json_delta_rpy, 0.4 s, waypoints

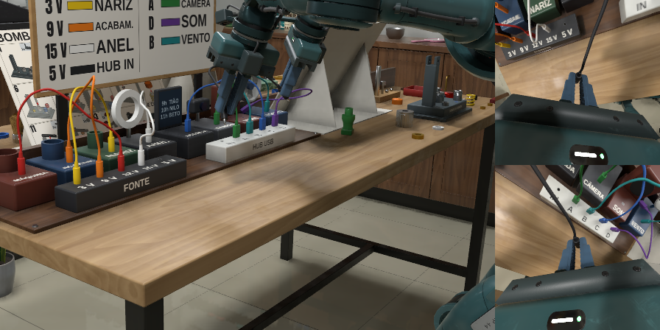R 510 94 160, 40 -3 -92, 66 -68 31, 11. L 468 352 165, 32 6 -94, -46 -86 -22, 10. Base. Camera -236 1257 385, 56 -78 -27, -81 -59 3

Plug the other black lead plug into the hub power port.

{"right": {"position": {"x": 51.1, "y": 49.4, "z": -23.1}, "rotation": {"roll": 20.4, "pitch": -12.0, "yaw": -18.5}, "grip": 0.00}, "left": {"position": {"x": 46.8, "y": 10.7, "z": 7.8}, "rotation": {"roll": -15.1, "pitch": -17.5, "yaw": 13.8}, "grip": 0.00}, "base": {"forward": 0.0, "left": 0.2, "turn_left": 0.0}}
